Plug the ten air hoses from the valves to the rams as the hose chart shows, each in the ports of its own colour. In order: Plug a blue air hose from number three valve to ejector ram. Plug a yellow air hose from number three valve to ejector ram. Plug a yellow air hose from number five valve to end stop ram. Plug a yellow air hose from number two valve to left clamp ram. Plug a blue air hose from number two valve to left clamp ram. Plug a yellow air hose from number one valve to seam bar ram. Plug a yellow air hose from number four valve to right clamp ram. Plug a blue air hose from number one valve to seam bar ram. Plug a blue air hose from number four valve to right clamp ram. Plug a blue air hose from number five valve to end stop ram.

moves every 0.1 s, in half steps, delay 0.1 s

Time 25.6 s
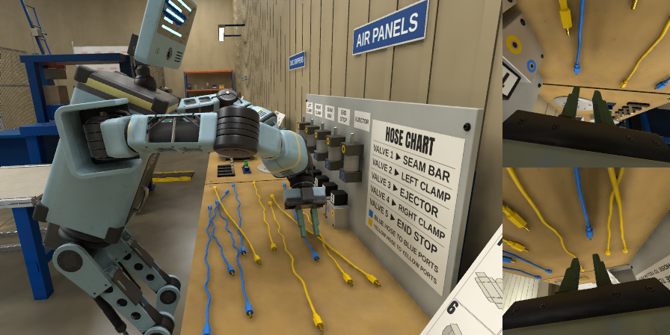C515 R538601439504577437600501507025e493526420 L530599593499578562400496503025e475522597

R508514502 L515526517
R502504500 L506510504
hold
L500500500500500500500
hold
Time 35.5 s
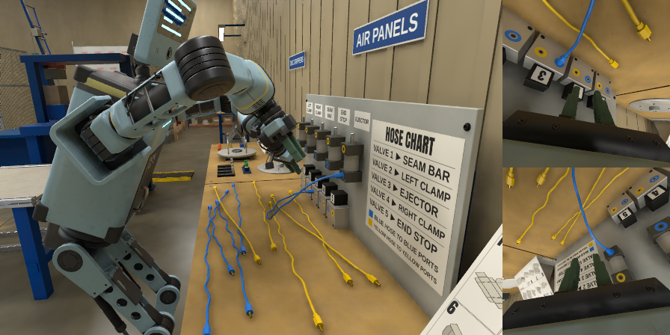C515 R532551463553582476547496588025e479491405 L542585556550576540437501577025e475512593

R459518478504536506500 L464496555500464500500
R459524478504536506500 L460500559500464500500e491492520
R461532479504536506500e504502506 L458502562502464500500
R465542481502536504500 L454504564502466502500
R471552483502536504500 L453510566500464502500
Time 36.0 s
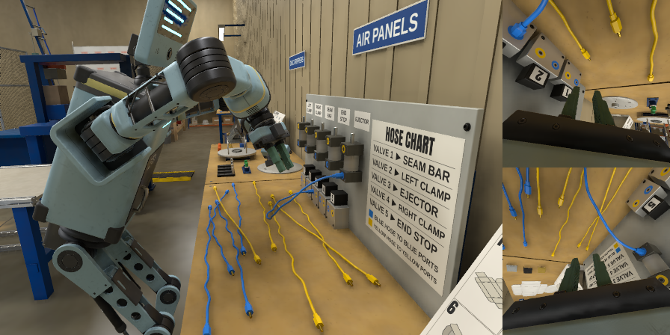C515 R522559458538585463574495567025e480492406 L531585572534576555415501552025e472510599

R473564485504536506500 L453518566500464500500
R478572487504536506500 L454522564500464500500
R480580491504536504500 L450528562500464502500
R484590495504536504500 L447536566500464502500
R488596498504536504500e525550523 L443542570500464500500
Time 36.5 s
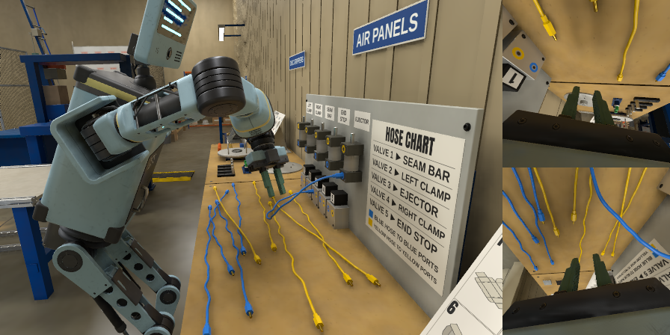C515 R516579455520587456593497538025e486503410 L517592590514577563402500521025e467514609

R488602498504536504500 L441548570500464500500
R488600500504534504500 L443550566500466500500
R492584500504528504500 L452542554500472500500
R494564500502520502500 L462532541500480500500
R496534500502510500500 L479516521500490500500
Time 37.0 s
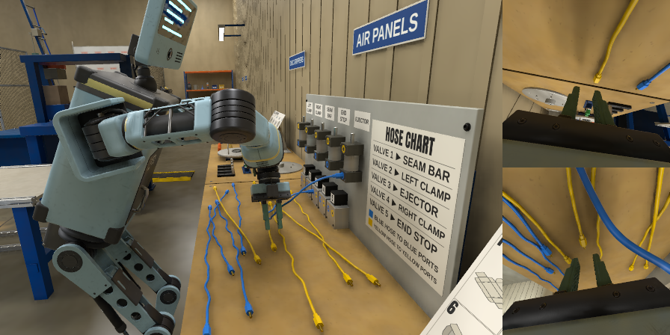C515 R513603454504589454599500510025e491517415 L504603606496577564400501493025e461521619

R498512500
R502500500500500500500 L500500500
hold
hold
R500520498 L490518502500500502500e504504494
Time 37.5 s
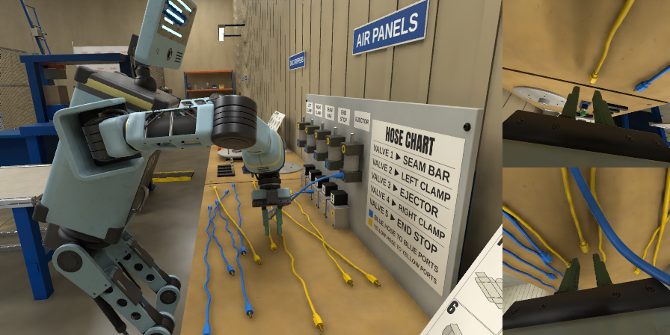C515 R513605454504589455600501509025e491518415 L503604606495577564400501492025e461522620

R500540496 L480536503
R498544496 L484544503
R498536498 L492540504e500532502
R500522500500500498500 L498526500e498530504
R500514500 L498514500e498522502
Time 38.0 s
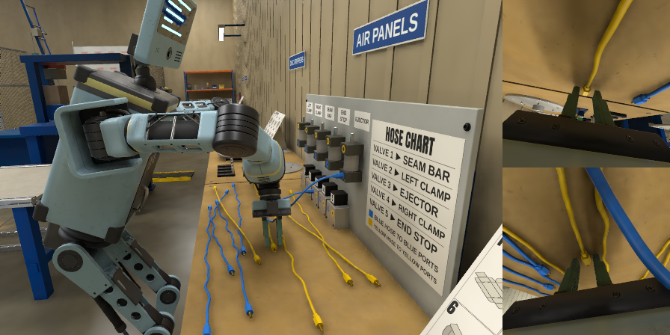C515 R513614454504589455600500509025e492523416 L500614607495577564400499492025e461528620

Le498510502
hold
L500502500
hold
R500500500500500500475 L500502500500500500475
hold
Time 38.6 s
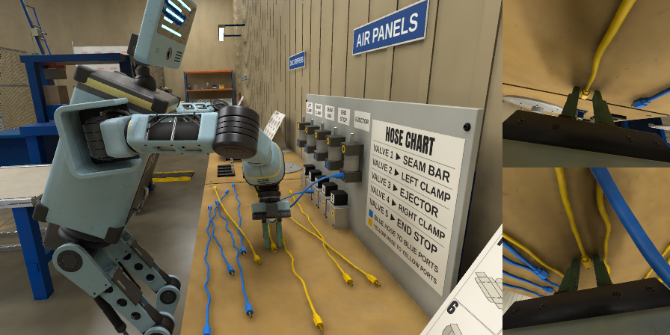C515 R513614454504589455600500509024e492524417 L500614607495577564400500492019e460529620

hold
hold
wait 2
R496486500 L496488502
R492470500 L492472502
R480458499 L482456497
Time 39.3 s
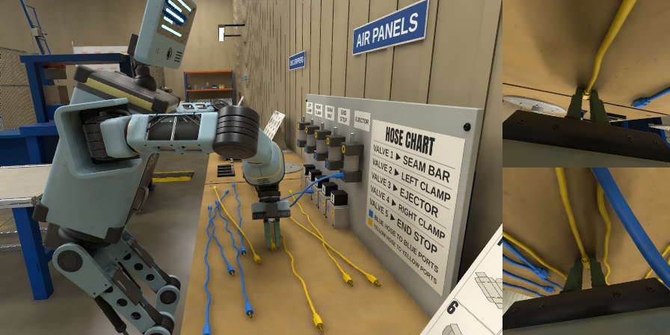C515 R513612454504589455600500509014e491522415 L499612607495577564400500492014e459527621

R466454497 L468450495
R462462495 L464458497
R464470497e492472488 L466470497
R470470499e492474488 L474474491
R476462499500498500500e492476490 L485468485502502500500
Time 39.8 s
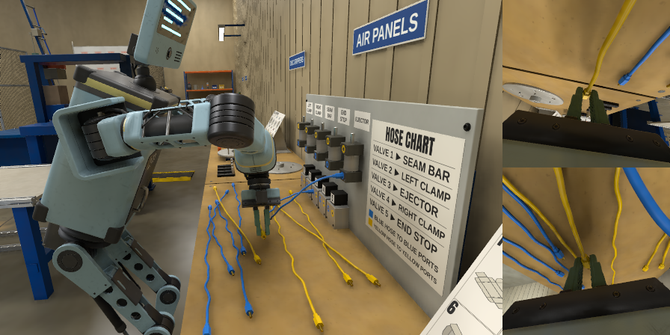C515 R504602453505589455600499509014e489515411 L491602606495577564400500492014e455522626

R488446500500486502500e489466486 L505454472502514502500
R500428504500470502500 L524442459500528502500
R516416509500464500500 L540434445500536500500
R522418509500464500500 L546440438500538500500
R526416511500462500500 L551436426500538500500
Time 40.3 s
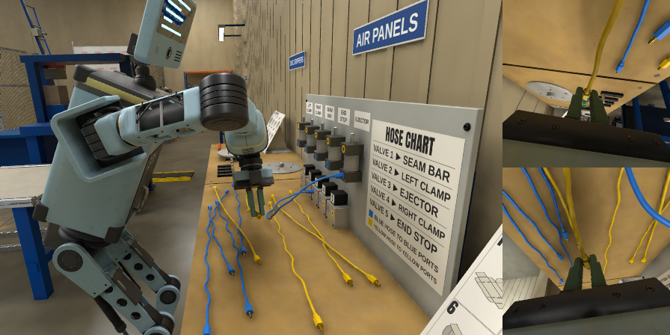C515 R504585454514589457595500530014e485504407 L496588596508576564401499514014e458513621

R526420511500462500500e478456489 L547442418500538500500
R526428511500462500500e478460489 L543450412500538500500
R528434511500464500500e480468489 L540458407498538500500e530468445
R530442511500464500500 L538468401498536500500
R532450511500464500500 L538474397500534498500
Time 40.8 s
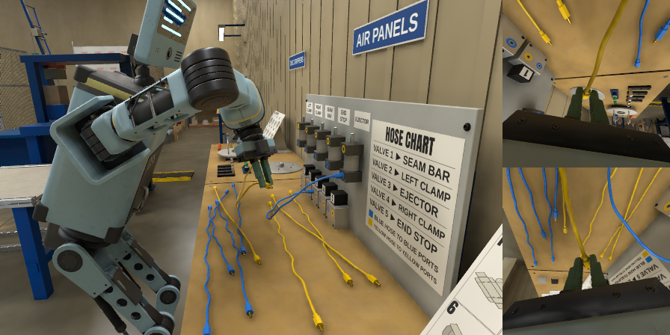C515 R511564457528589464579500561014e479494404 L508574572530577557412499547014e467505607

R532460511500462500500 L534484393500534500500
R532464511500462498500 L530488391500534500500
R534466511500462498500 L528496393498536500500
R534468513500464500500 L528504399498538500500
R536472513500464500500 L531516411500538500500
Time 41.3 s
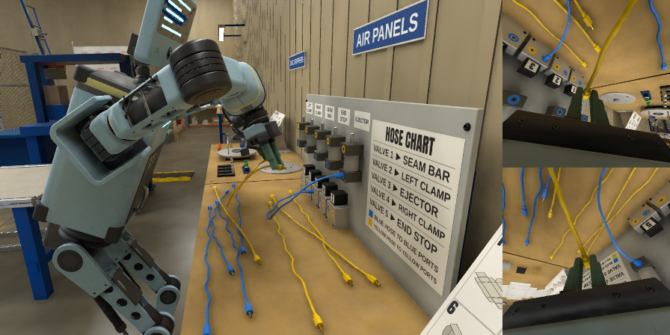C515 R519554460539589476553500585014e477493400 L517571543547577544432499573014e475505589

R539474516500462500500e492496492 L535526427500538498500e514510458
R540476514500462500500 L534542445498538498500
R538478513500462500500 L533556463498538500500
R540480514500462500500 L533574485500538500500
R544482514500464500500 L534584501500538500500
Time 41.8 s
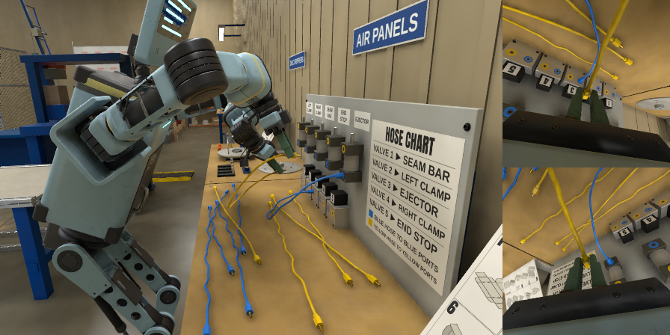C515 R530547464544589491520500598014e476493398 L526581527559577525461500592014e478511584

R550486512500464500500 L542588512498536500500
R558492512500464498500 L549582516498534500500
R560500510500474498500 L554560514500524500500
R556506506500486500500e515508519 L550536512500512500500
R542506506 L538520507
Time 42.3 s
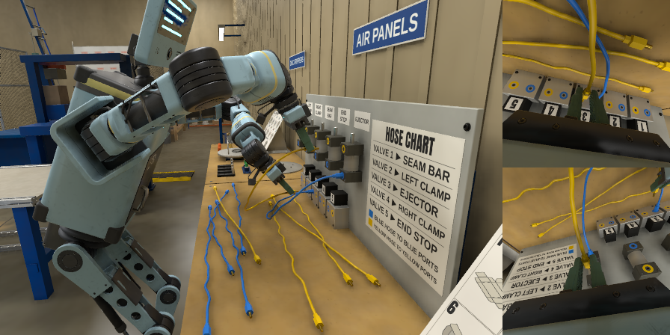C515 R544545467545589504491500600014e479497400 L539601530564577508489500599014e478522588

R528506505 L526512505
R518504503 L516508505
R512500502 L510506502
R506500502 L506504502
hold
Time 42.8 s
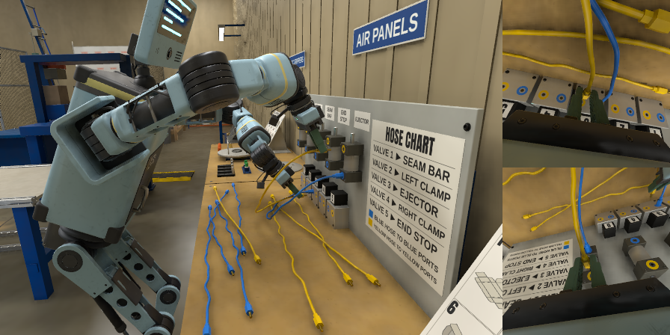C515 R550546468545589504490500600014e481498403 L544604530564577507489500599014e478524587

hold
hold
hold
R512500500 L512500500500502500500
R526500503500498500500 L524500499
R530502505 L530500499500502500500
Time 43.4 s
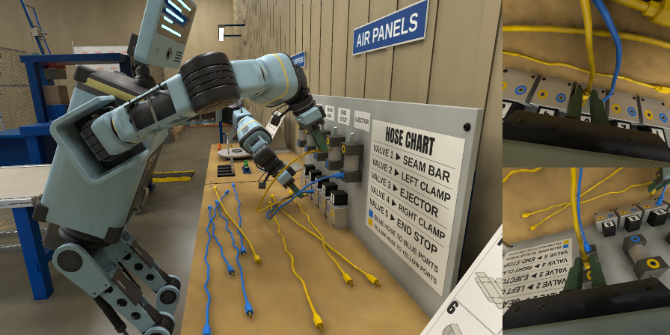C515 R553546468545589505490500599014e482498405 L547604531564577506490500600014e478525586

R530502505 L530500501500502500500
R526498503 L526498501498502500500
R520498503 L522498499
R516500501 L518498499
R514502499 L514500501
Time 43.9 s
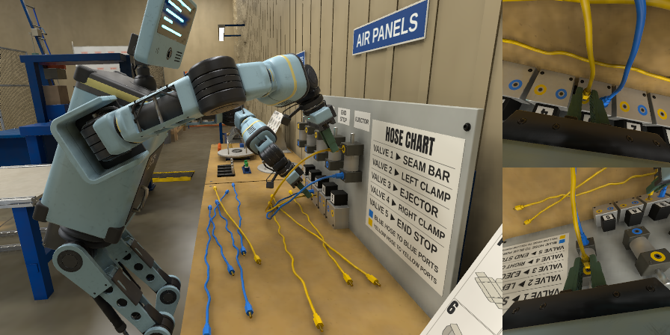C515 R559546469545589505489500599014e484499409 L553604531564577505491500600014e479526584

hold
R506502500 L510500500
R504502500500498500500
R502502500
hold
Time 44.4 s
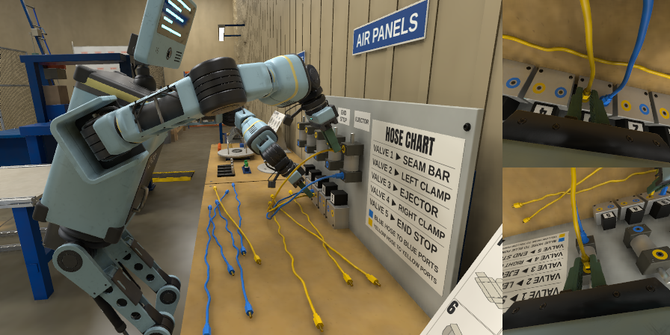C515 R560546469545589505488500599014e484500409 L554603531564577506491500600014e479526584

R504502500
R510500500 L510500500
R516500503 L518500501
R520500503 L520500501
R520498503 L522500501
R522500503 L524500503
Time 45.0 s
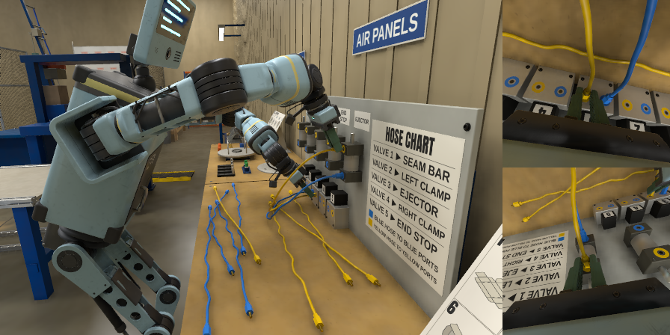C515 R562546469544590505489500599014e485500411 L556603531563577506491500600014e479527583

R522500503 L520500501
L520500503
R516500501
hold
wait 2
R504500500 L510500500
